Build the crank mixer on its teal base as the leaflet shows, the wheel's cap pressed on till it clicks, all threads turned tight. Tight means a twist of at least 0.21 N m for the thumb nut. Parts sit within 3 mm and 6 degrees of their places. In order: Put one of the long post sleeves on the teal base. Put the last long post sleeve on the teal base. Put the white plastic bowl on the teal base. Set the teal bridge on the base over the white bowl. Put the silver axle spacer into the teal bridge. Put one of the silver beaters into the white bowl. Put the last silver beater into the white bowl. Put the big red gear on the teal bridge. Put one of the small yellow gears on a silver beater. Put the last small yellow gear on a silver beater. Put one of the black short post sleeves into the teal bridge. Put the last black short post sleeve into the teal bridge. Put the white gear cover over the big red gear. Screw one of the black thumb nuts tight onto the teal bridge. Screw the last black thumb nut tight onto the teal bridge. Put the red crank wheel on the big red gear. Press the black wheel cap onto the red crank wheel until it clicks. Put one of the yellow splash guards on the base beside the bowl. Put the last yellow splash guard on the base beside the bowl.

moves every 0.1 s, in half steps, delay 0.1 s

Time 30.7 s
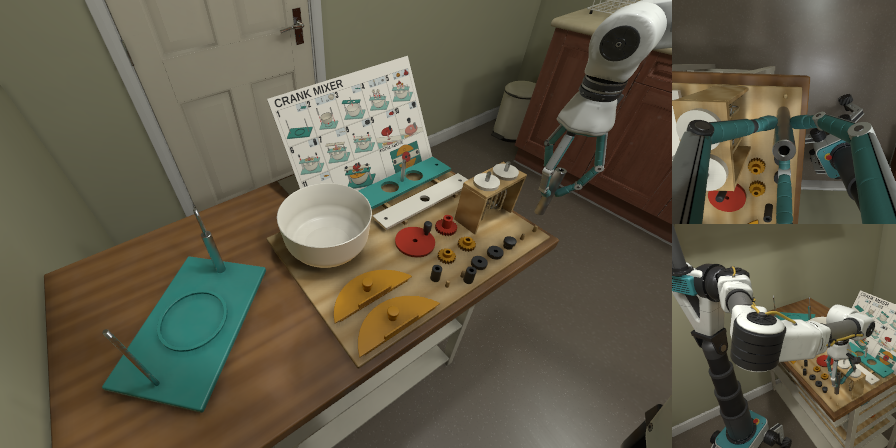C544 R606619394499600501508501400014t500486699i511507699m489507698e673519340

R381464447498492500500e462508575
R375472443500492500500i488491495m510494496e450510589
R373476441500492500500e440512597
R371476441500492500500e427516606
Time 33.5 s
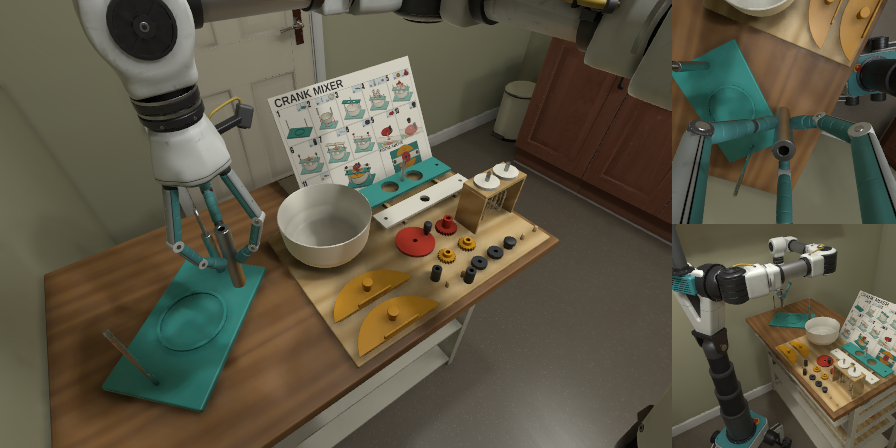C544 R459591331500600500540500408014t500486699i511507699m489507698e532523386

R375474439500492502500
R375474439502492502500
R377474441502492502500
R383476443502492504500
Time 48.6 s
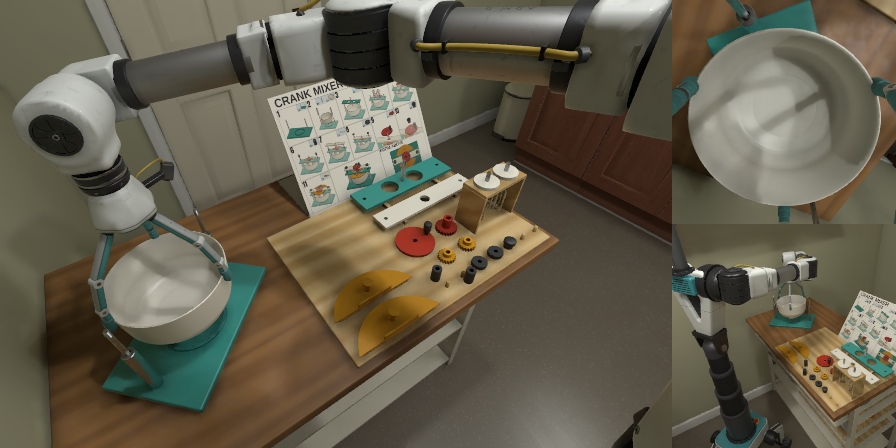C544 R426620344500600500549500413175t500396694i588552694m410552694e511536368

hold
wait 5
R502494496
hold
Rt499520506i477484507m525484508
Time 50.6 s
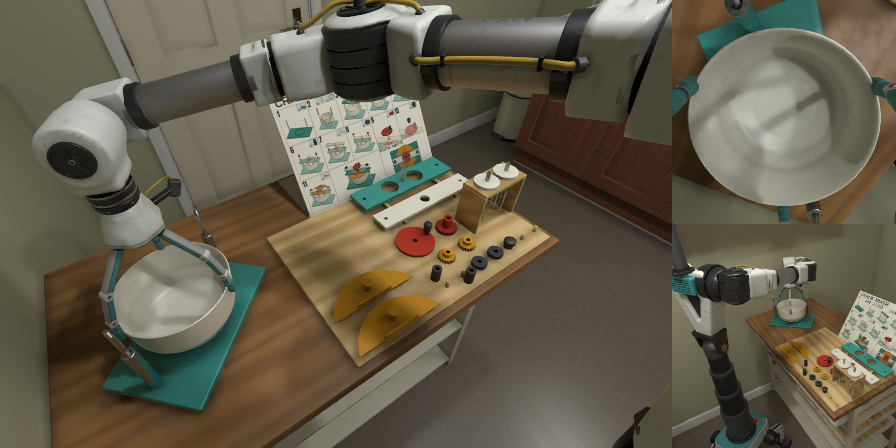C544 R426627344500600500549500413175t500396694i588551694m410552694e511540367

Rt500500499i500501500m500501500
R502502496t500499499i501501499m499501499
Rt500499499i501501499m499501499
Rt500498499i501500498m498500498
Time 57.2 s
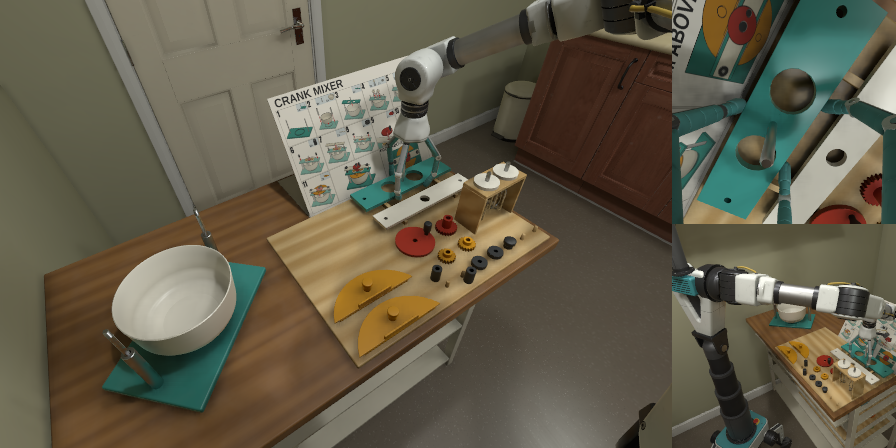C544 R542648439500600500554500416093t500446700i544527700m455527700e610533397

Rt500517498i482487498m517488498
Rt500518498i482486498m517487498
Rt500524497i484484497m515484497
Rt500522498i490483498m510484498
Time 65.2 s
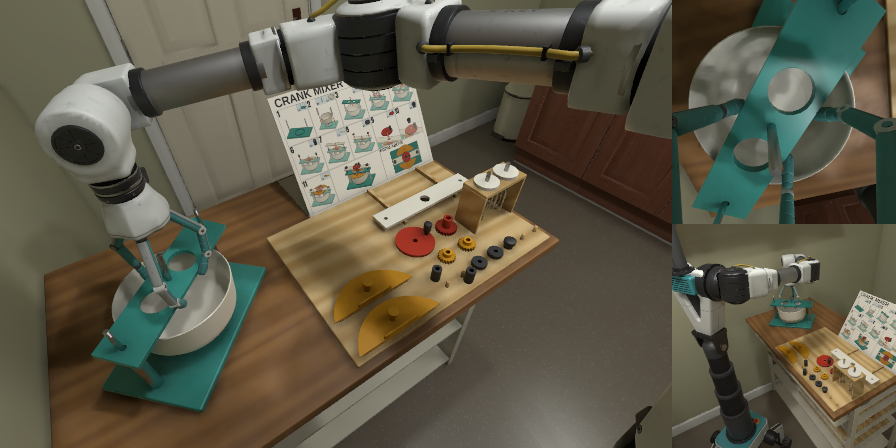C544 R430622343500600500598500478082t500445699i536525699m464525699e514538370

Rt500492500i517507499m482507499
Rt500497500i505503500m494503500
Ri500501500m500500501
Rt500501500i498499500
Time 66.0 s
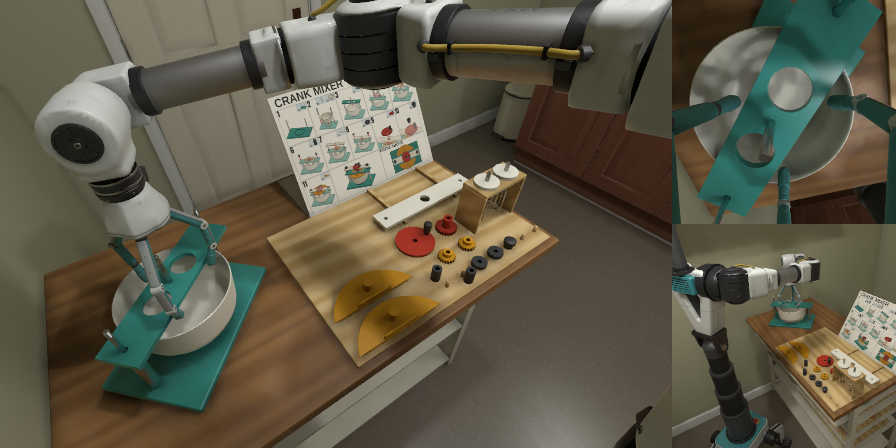C544 R430618343499600500598501478110t500438700i553531699m447531700e515535371

R506382498500498500500
R512388502500494500500
R530422517500482498500t500506500i495497500m505497500
R555460537500468498500t500511500i490494500m510495500
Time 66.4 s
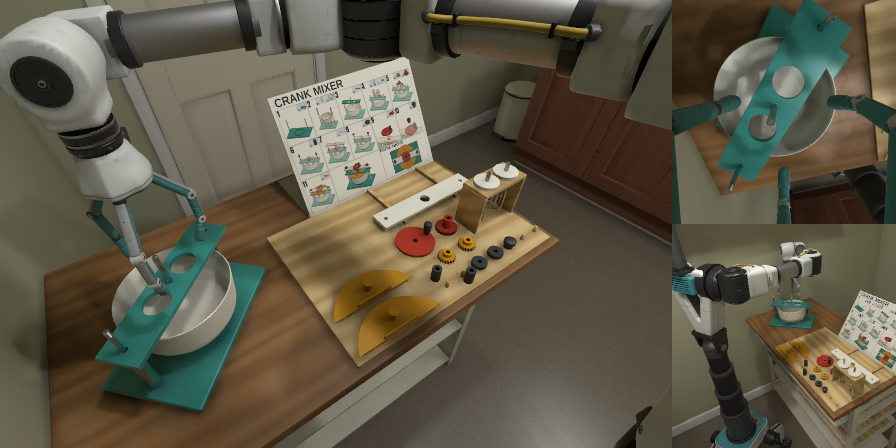C544 R431600344499600500598501480110t500439700i553531699m447531700e516527374

R581492556500454498500t500504500i495497500m505497500e576492566
R602510568500444500500t500509499i488493499m512493499
R612516575500440500500t500503500i498499500m502499500
R616520575500436500500t500506500i494496500m506497500
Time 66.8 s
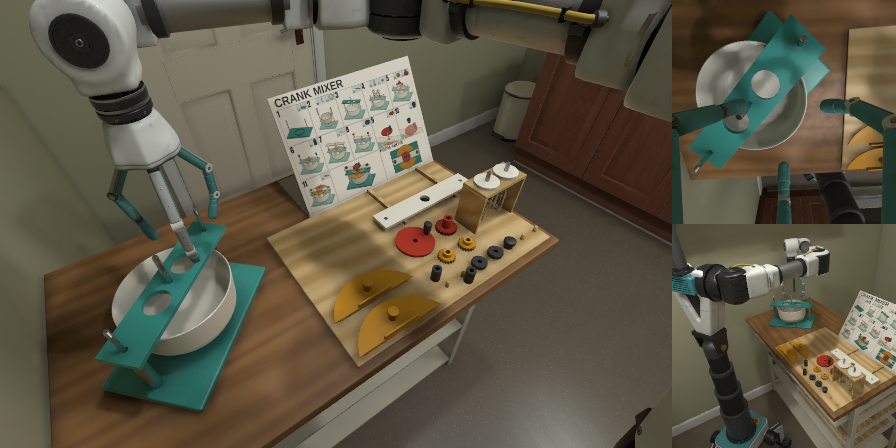C544 R444599353499600500600501506086t500449699i542524699m458524699e531526385

R616520577500436498500t500499501i503502501m498501501
R614520575500436498500t500499500i502501500
R614520575500436498500m498501500
R614520575500436498500
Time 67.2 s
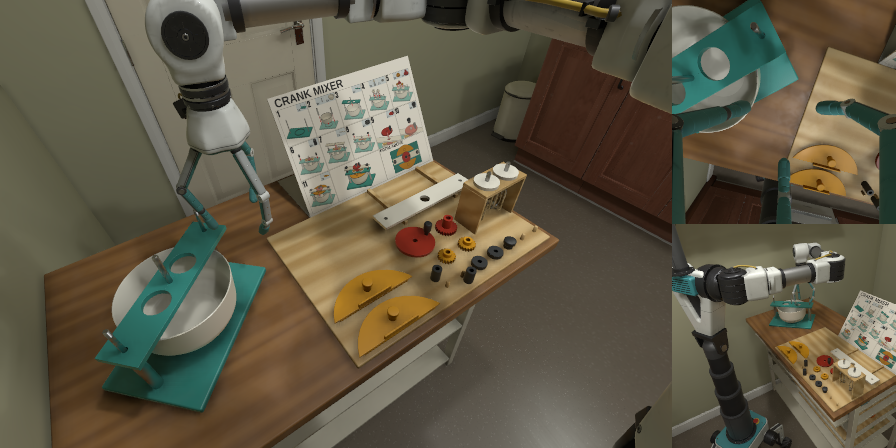C544 R461602364499600500593501538085t500450700i542524700m458524700e546527393

R614520575500436498500
R614520577500436498500
R616520577500436498500
R616520577500436498500e628496515
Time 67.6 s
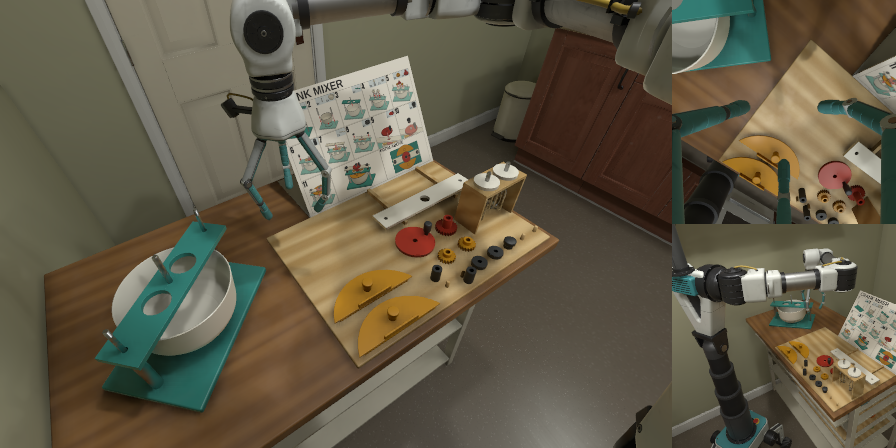C544 R482606379499600500569501572087t500450699i543525699m457525700e572529400

R616520575500434500500
R614520575500434500500
R614520575500434500500
R614520577502436498500
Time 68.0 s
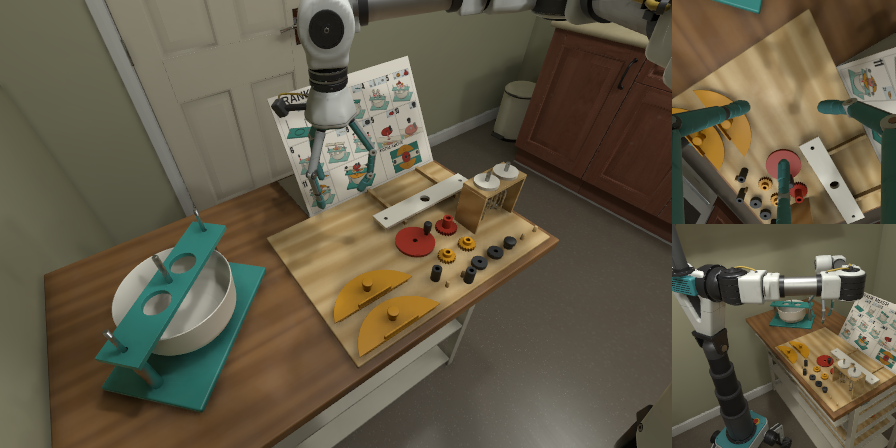C544 R499610390499600500542501591087t500450699i543525699m457525700e588528401

R614520577502436498500
R614520577502436498500
R614520577500436500500
R614518577500436500500
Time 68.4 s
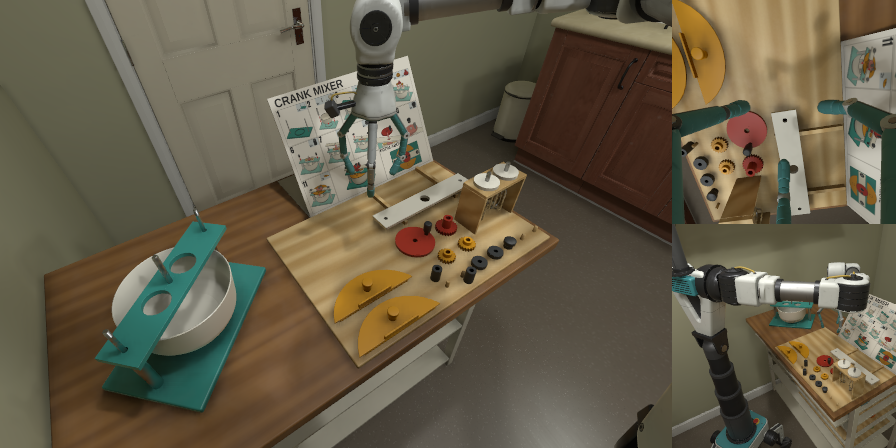C544 R521614405500600500502500600087t500450699i543525699m457525700e611528397

R616520577500436500500
R616520575502434500500
R606530569502440500500
R591548560502448500500
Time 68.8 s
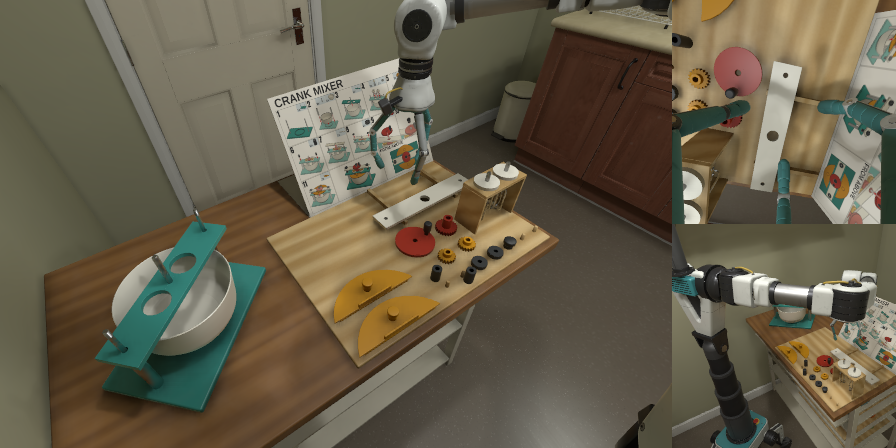C544 R540618418499600500465500594087t500450699i543525699m457525700e625526392

R565574542500462498500
R537602523
R516610508500490500500
R506598500
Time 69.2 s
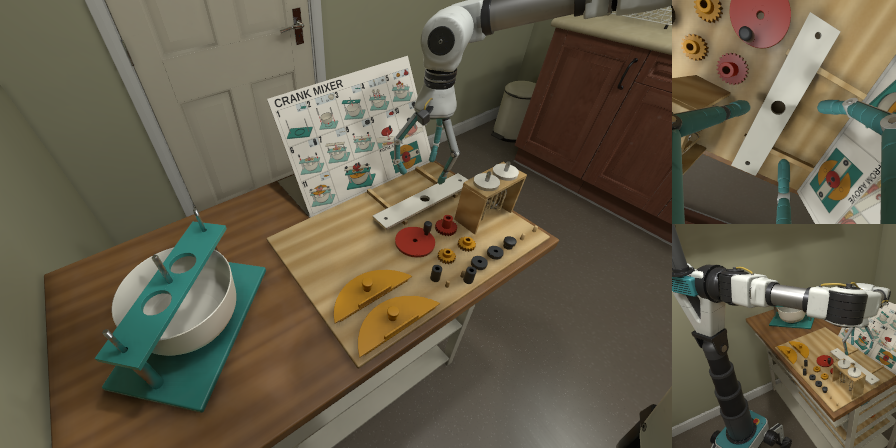C544 R550628425500600500447500585087t500450699i543525699m457525700e627526391

R502566498
R502534496502500500500
hold
hold
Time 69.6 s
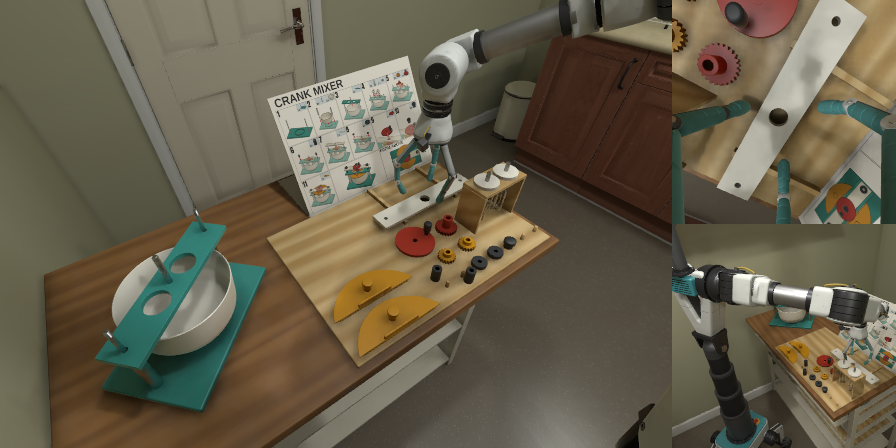C544 R551642426500600500446500584087t500450699i543525699m457525700e624528392

hold
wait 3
R500498498
R498496498
hold
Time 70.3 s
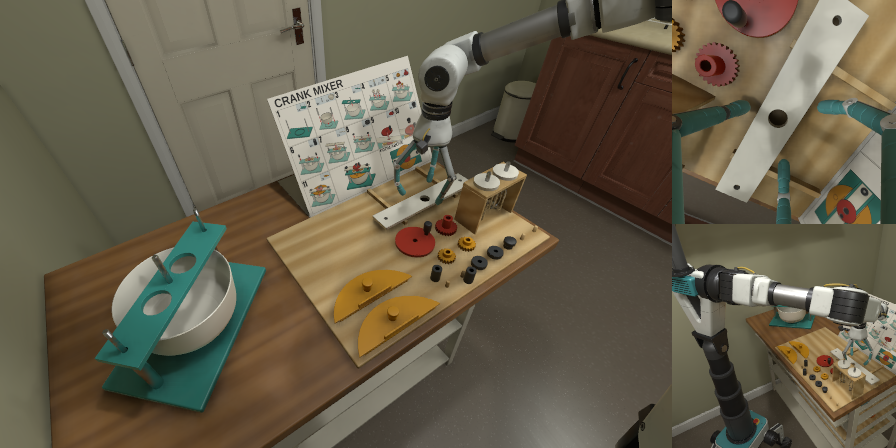C544 R551643426500600500446500584087t500450699i543525699m457525700e623528393

hold
hold
R502508498
R502518498
R502526498
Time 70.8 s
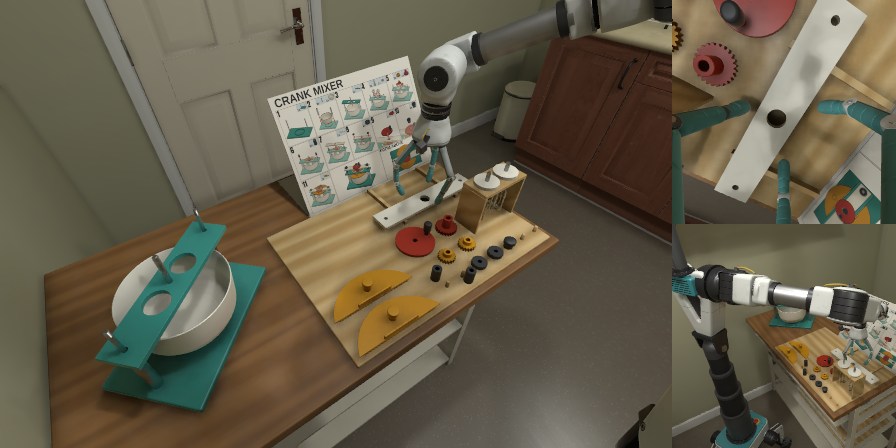C544 R551643426500600500446500584087t500450699i543525699m457525700e623528393

R500526498t500503500i498499500m502499500
R500520498t500508500i493496500m507496500
Rt500512500i490494500m510494500
Rt500512500i490494500m510494500
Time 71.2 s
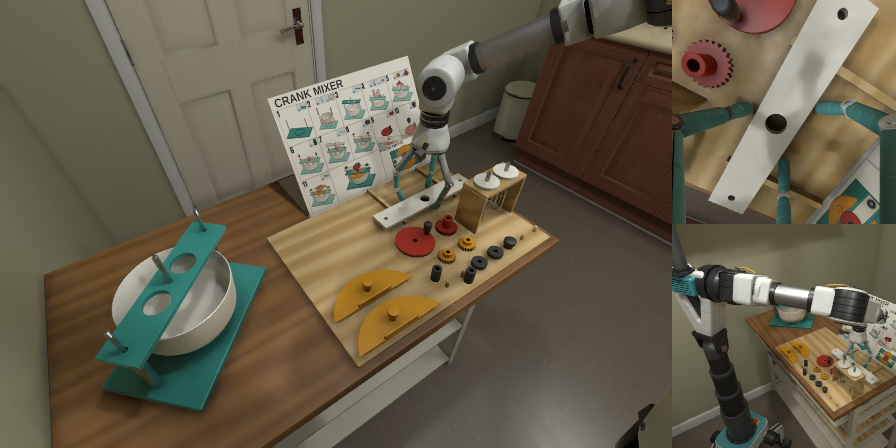C544 R551648426500600500446500584077t500455699i539523699m461522700e621530393

Rt500501500i499499500m501499500
Rt500505499i495496499m506496499
Rt500511498i489492498m512491497
Rt500514497i485489496m516489496
Rt500514497i487490497m512490497
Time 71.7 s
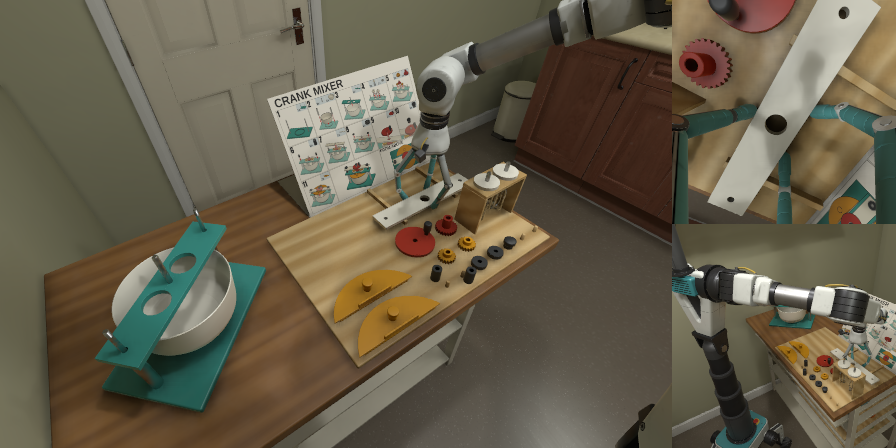C544 R551648426500600500446500584063t500459699i531520699m470520699e621530393

Rt500519496i489488497m510488497
Rt500518497i494488498m505488498
Rm505487498
Ri495487498m505486498
hold
Ri496486498m504486498
R498490500
R492480506i497486498m503486498
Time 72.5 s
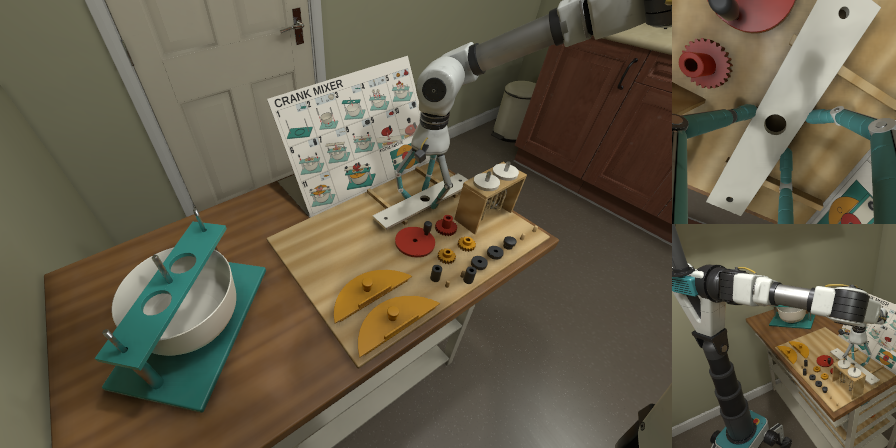C544 R551648426500600500446500584058t500459699i527518698m473518698e621530394

R481474526
R463480553i498486498m502486498
R450488573e434518522
R440494583e419516524
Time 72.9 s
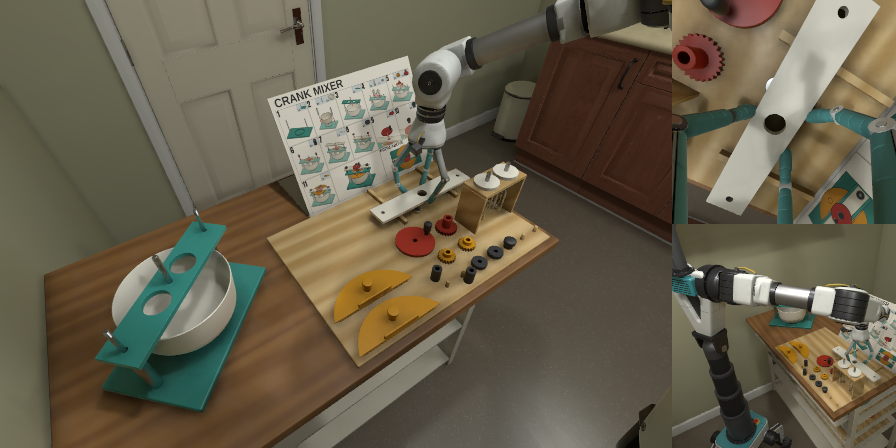C544 R547645432500600500446500584058t500458699i527518698m473517698e616531395

R448500575
R463508553
R481512528
hold
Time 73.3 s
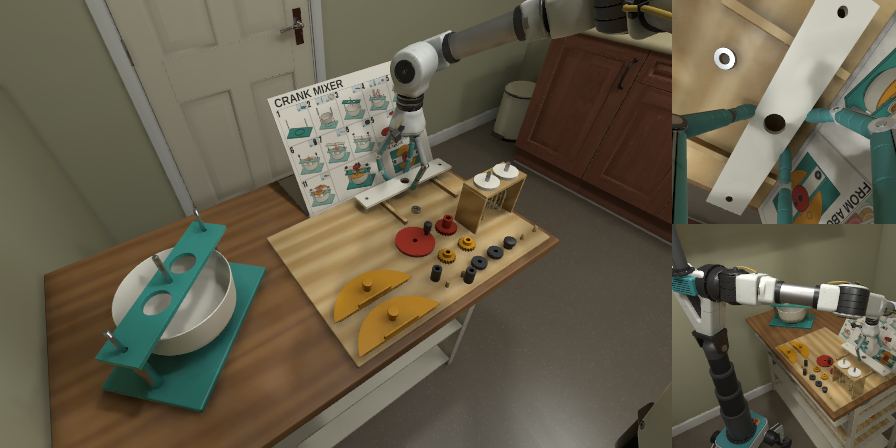C544 R539647444500600499446501584058t500458699i527518698m473517698e605533398

hold
hold
hold
hold
R500498496t500509499i499493500m501493500
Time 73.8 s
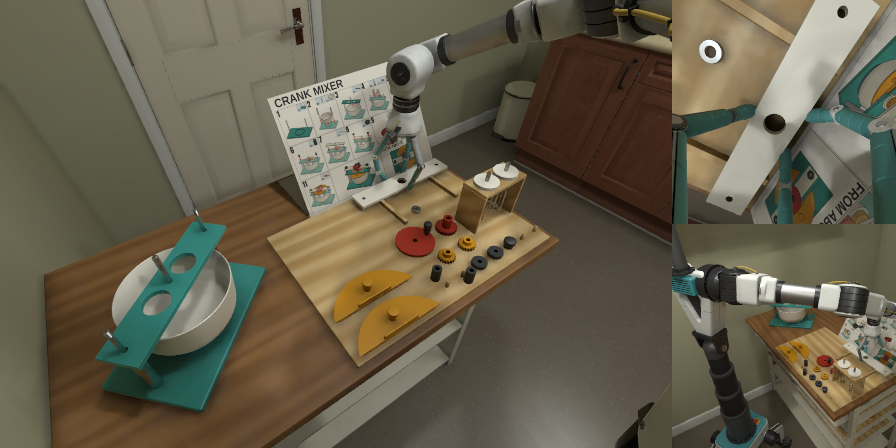C544 R538648445500600500446500584058t500458699i527518698m473517698e604534398

R500500496t500501500i500500501m500500501
Rt500499500i501500500m499500500
Rt500499500i502501500m498501500
R502498498t500499500i503501499m497501499
Rt500498500i503501500m497501500
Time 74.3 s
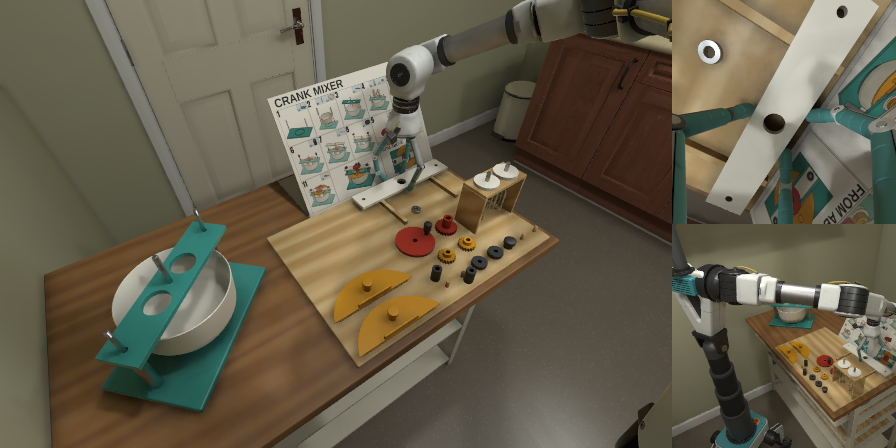C544 R538648445500600500446500584062t500456699i528519698m472519699e604534399

Rt500491500i512505500m488505500
Rt500490500i513506501m487506501
Rt500494500
Rt500501500i505502501
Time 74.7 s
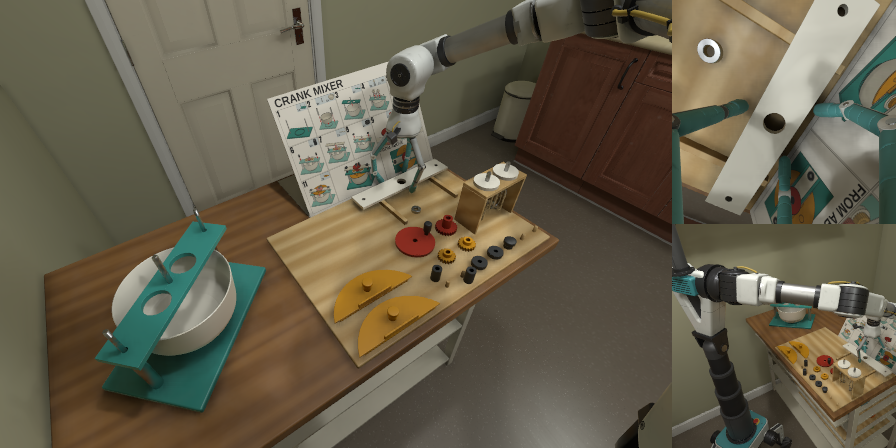C544 R538648445500600500446500584085t500446699i540524699m460524699e604534399

R502482496t500504500m498500500
R502458496
R502430494
R502408492
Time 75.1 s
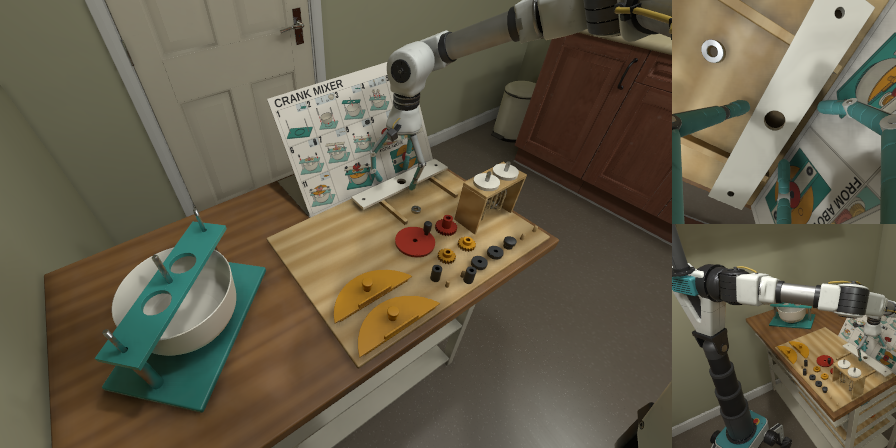C544 R538643445500600500446500584087t500450699i543525700m457525699e606532398

R507414478500506500500t500505500i495497500m505497500
R513440456500514500500t500511500i490494500m510494500
R522476425500526500500t500512500i490494500m511494500
R530504397500536500500t500512500i490494500m510494500
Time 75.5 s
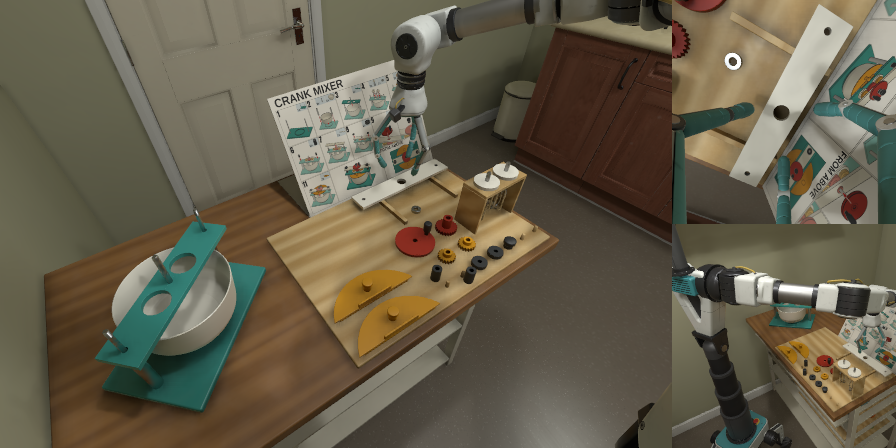C544 R540633439500600501452499588068t500460699i535520700m465520699e614529396

R533522383498542500500t500512500i490494500m510494500
R535536383498542500500t500512500i490494500m510494500
R528546405498534500500t500503499i496497499m504498499
R519554438498522500500t500507499i490494498m510495498
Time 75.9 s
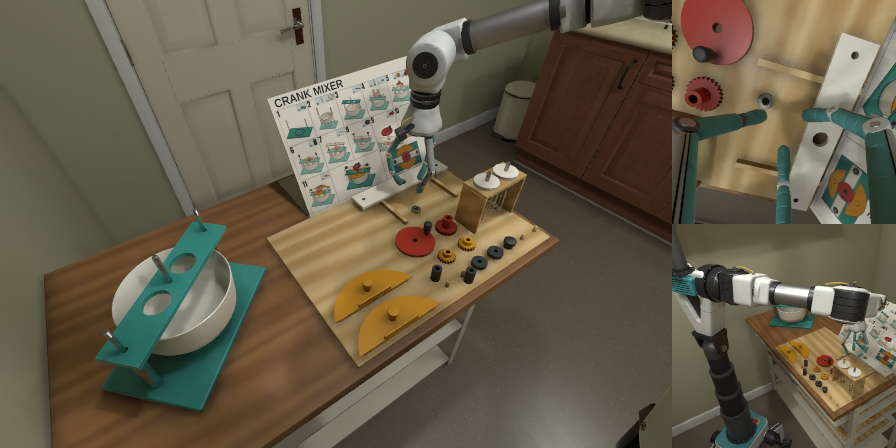C544 R545638421500600501473499596042t500473699i524514699m476513699e622528393

R509546466t500502500i497498500m502499500
R506530486t500505499i495497499m505497499
R502510494500502500500t500499501i502501501m498501501
Rm498501501
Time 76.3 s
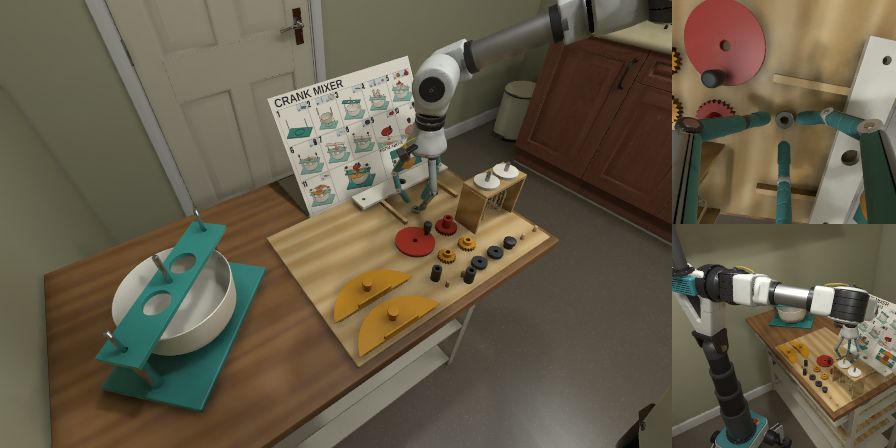C544 R546644418500600500478500598033t500476698i519511698m481511698e621529393

hold
hold
R500508498
R500520500
R500530500
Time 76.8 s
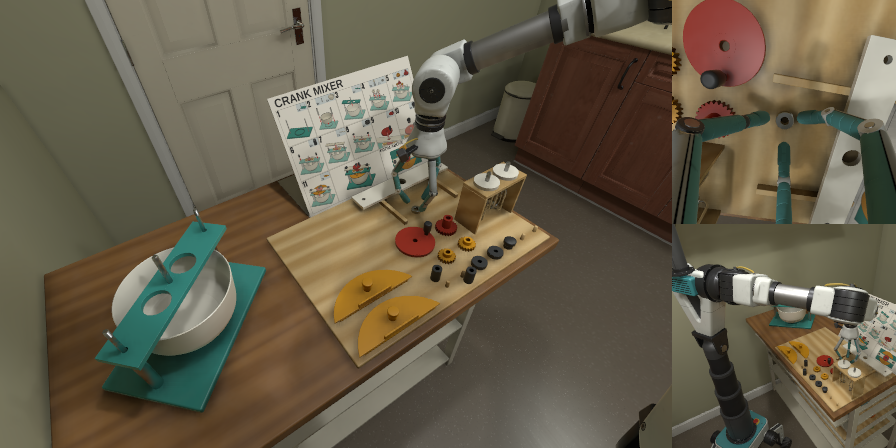C544 R546645417500600500478500598037t500475700i521512699m479512699e621529394

R500530498t500503500i498499500m502499500
R500522498t500508500i493496500m507496500
R500512496t500512500i490494500m510494500
Rt500503499i497498499m503498499
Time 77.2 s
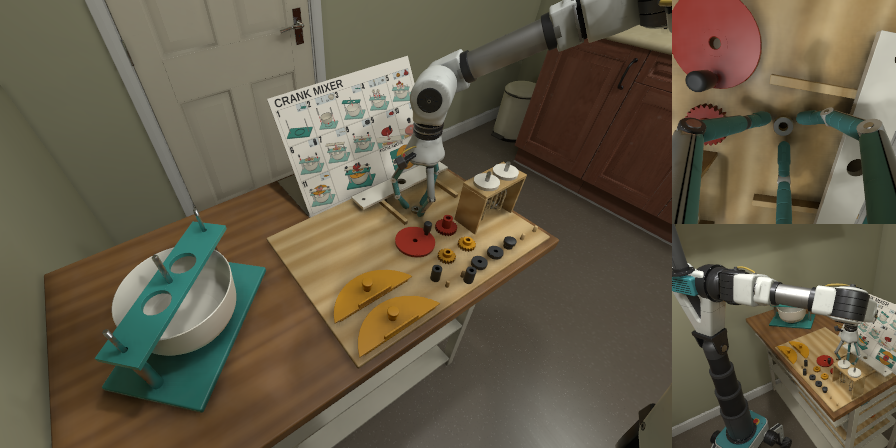C544 R546650418500600500478500598031t500478700i519511699m481511699e619530394

Rt500507498i492495497m508495497
Rt500510496i488493495m513493495
Ri487493496m513492496
hold
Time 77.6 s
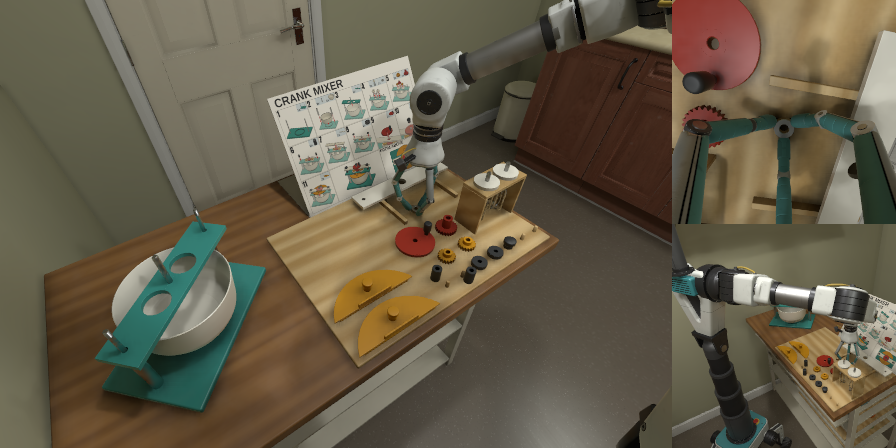C544 R546650418500600500478500598018t500485698i513507698m486508698e619530394

hold
R500474496
R496450492
R476424481
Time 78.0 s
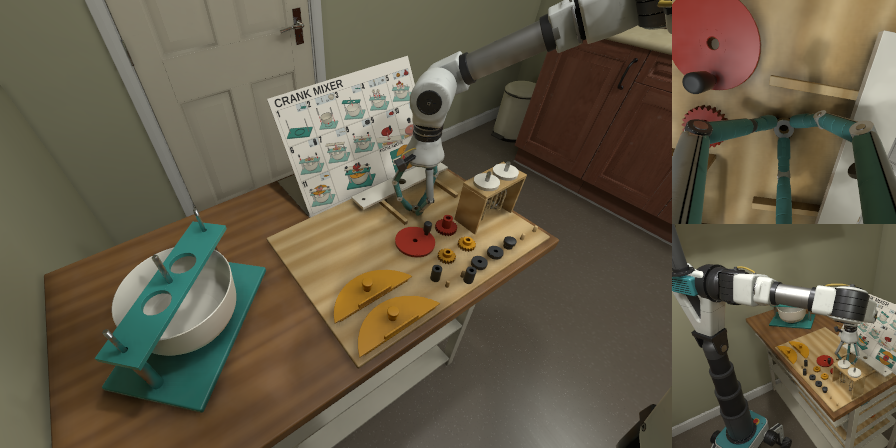C544 R546650418500600500478500598018t500485698i513507698m486508699e619530394

R453416465
R423424448
R402438436500502500500
R392450429
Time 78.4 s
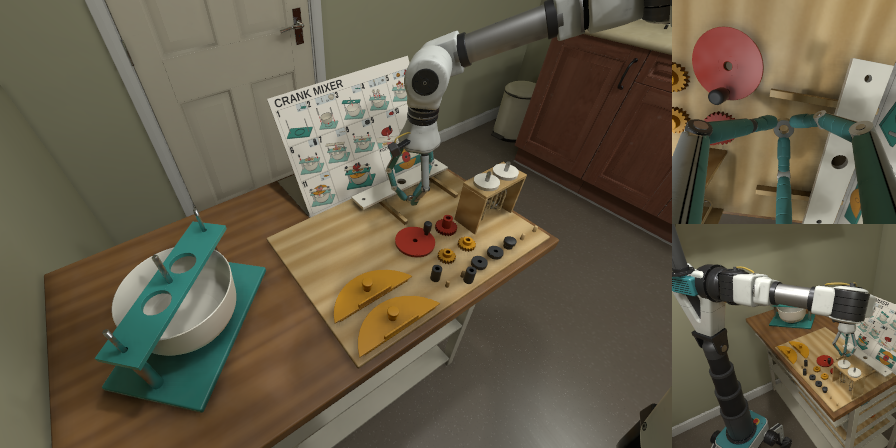C544 R537636412500600500478500598018t500485698i513507698m486508699e617529395

R388454425500502498500e413502526
R388456425500502498500e407504522
R388454425i488496496m513492495e400498520
R388456425500502500500
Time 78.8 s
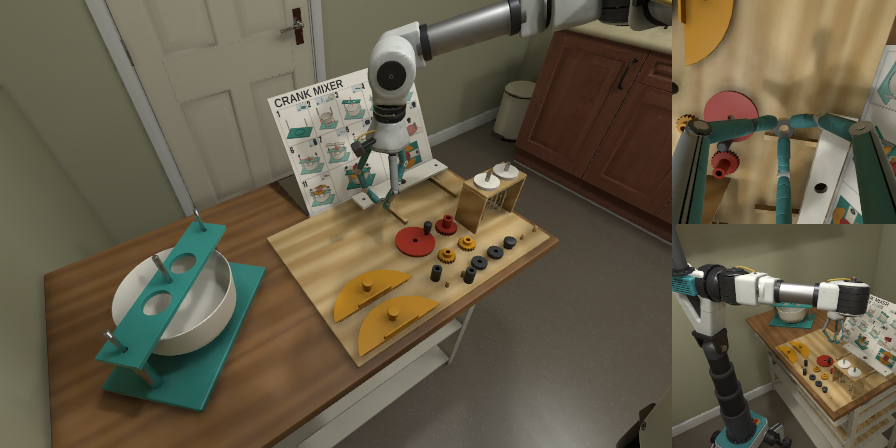C544 R518629401500600500479500598018t500485698i513507698m486508699e601530399

R388456425
R390456425500504500500
R388456425
R388456425
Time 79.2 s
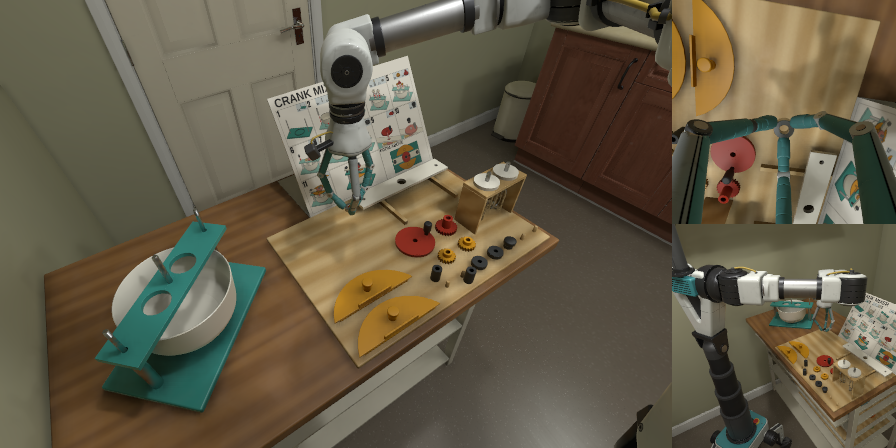C544 R502623391500600500480500598018t500485698i513507698m486508699e587530401

R388456425500502502500
R390456425500502502500
R390456425
R388456427500502502500
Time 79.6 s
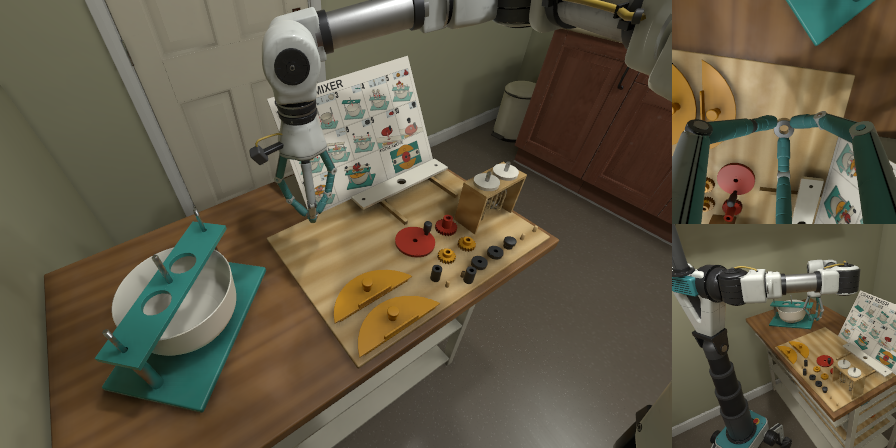C544 R483616379500600500482500598018t500485698i513507698m486508699e568529400

R388456425
R388456425500504502500
R390456425e389484451
R390456425
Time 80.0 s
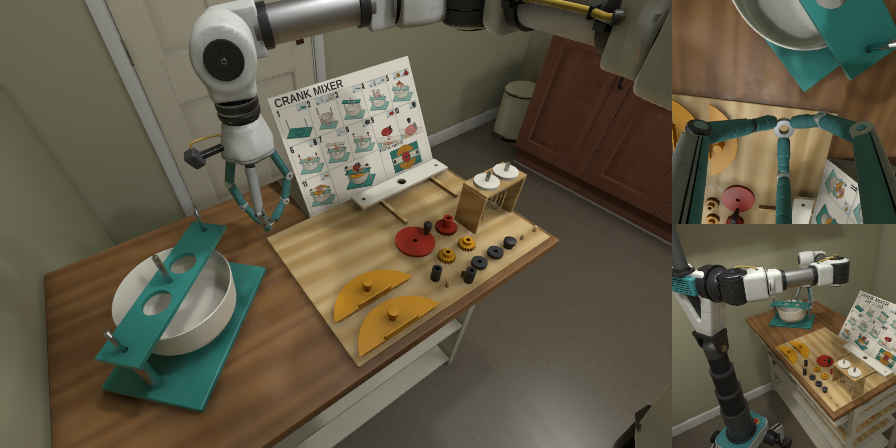C544 R461609366500600500484500599018t500485698i513507698m486508699e543528392

R390456425
R390456425500502500500
R390456427
R396458428502504502500t500508498i488495496m514493495
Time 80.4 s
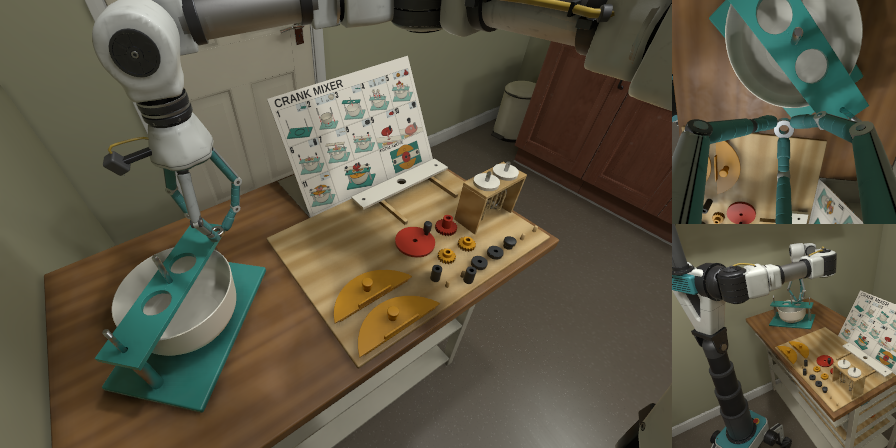C544 R445603356500600500484500599018t500485698i513507698m486508699e529525384

R406466436
R431484450
R455500467
R480508484
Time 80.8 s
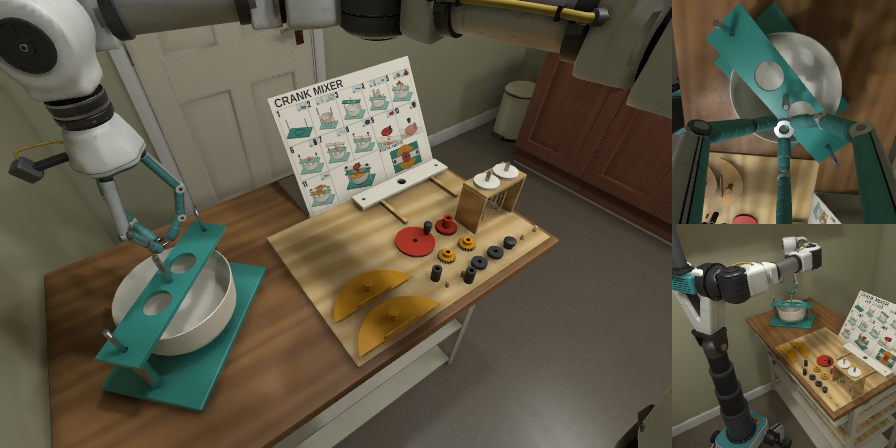C544 R427597345500600500486500599018t500485698i513507698m486508699e512523369

R494506494
hold
hold
hold
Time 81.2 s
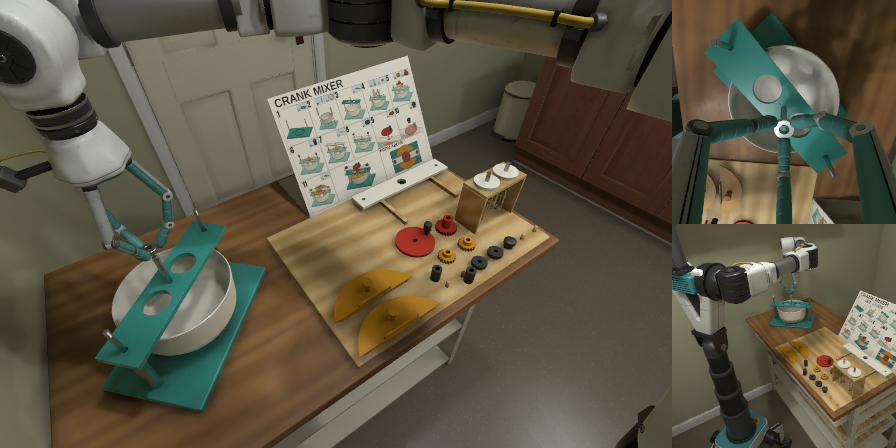C544 R426599344500600500486500599018t500485698i513507698m486508699e512524369

hold
hold
R502498496
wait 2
R502500496
R504506498
R504510498
R504512498
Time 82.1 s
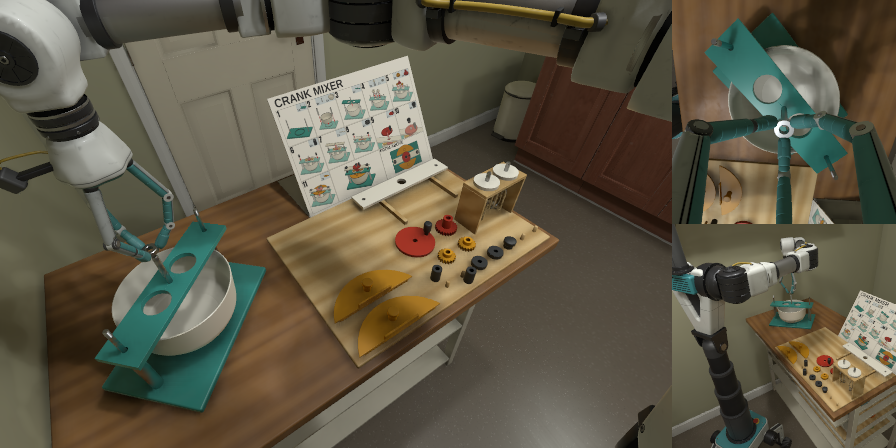C544 R426599344499600500486499599018t500485698i513507698m486508699e512524369

R502512496
R502512496500500498500
R502512496
R502510496
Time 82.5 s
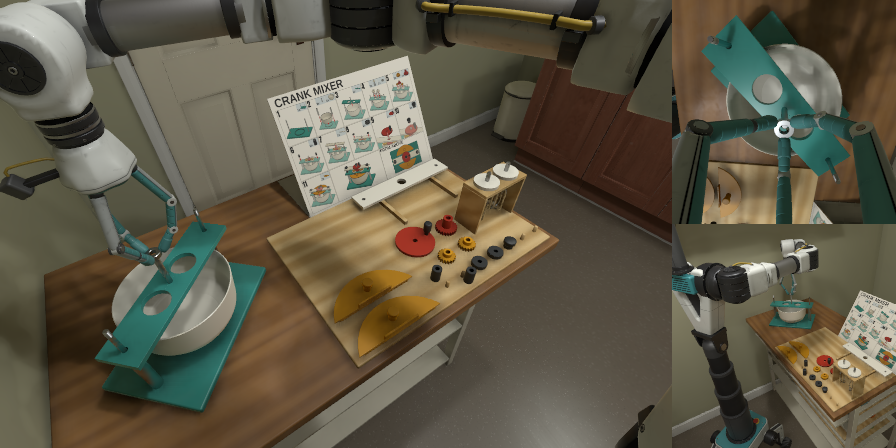C544 R426602344500600500486500599018t500485698i513507698m486508699e512525369

hold
Rm514491494
hold
hold
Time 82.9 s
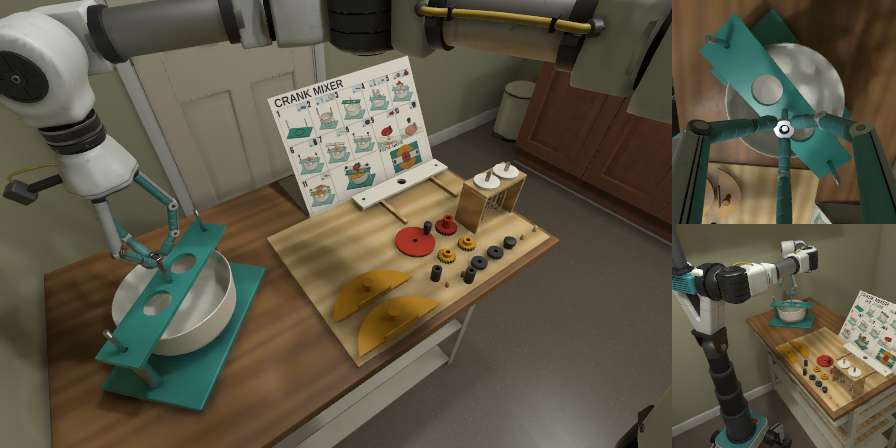C544 R426603344500600500486500599018t500485698i513507699m486508699e511526369

R500514498
R500534498
R502556498
R502566496
